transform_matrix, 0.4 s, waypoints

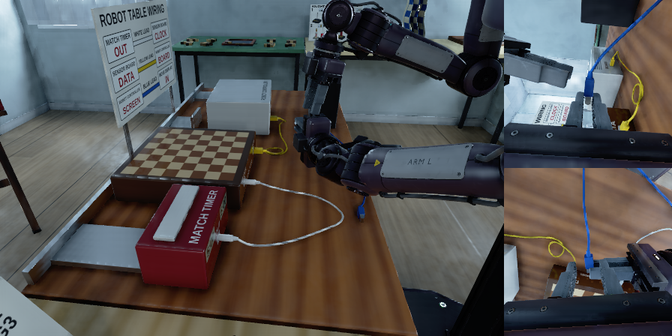R 421 -172 946, 19 8 -98, -42 91 -1, 34. L 447 -146 906, 36 -93 0, 0 0 -100, 12. Base. Camera 459 613 1216, 12 -86 -50, -99 -14 -1
right matrix: -0.886 -0.423 0.190 0.421 -0.415 0.906 0.083 -0.172 -0.207 -0.005 -0.978 0.946; gripper: 0.034
left matrix: -0.933 -0.002 0.360 0.447 -0.360 -0.002 -0.933 -0.146 0.003 -1.000 0.001 0.906; gripper: 0.012
base: 0.000 0.000 0.000

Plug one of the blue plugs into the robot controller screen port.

right matrix: -0.887 -0.423 0.187 0.427 -0.415 0.906 0.084 -0.167 -0.205 -0.003 -0.979 0.914; gripper: 0.031
left matrix: -0.933 -0.002 0.360 0.448 -0.360 -0.002 -0.933 -0.146 0.003 -1.000 0.001 0.906; gripper: 0.000
